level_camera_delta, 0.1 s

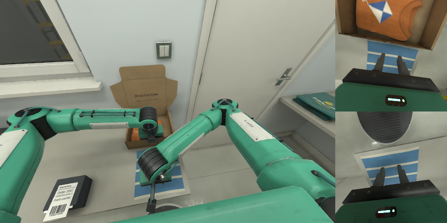R -44 549 141, 0 100 3, -99 0 -16, 36. L -79 527 327, -2 99 11, 99 0 16, 36. Base. Camera 646, 0 69 73, 100 0 0

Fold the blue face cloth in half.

R503513492499500499500 L503516499
